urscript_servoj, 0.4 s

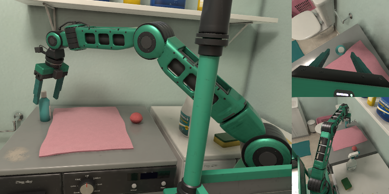R joints -58 47 -10 53 -13 60 15, 761 637 961, 22 26 -94, 76 -65 0, 89. Camera -219 408 1266, 94 -21 -28, -20 -98 7
servoj([-1.0137, 0.8203, -0.1828, 0.9197, -0.2209, 1.0420, 0.2551])
rq_move(78)

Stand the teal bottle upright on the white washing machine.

servoj([-1.0078, 0.9056, -0.1791, 0.8853, -0.2107, 0.9877, 0.2414])
rq_move(86)
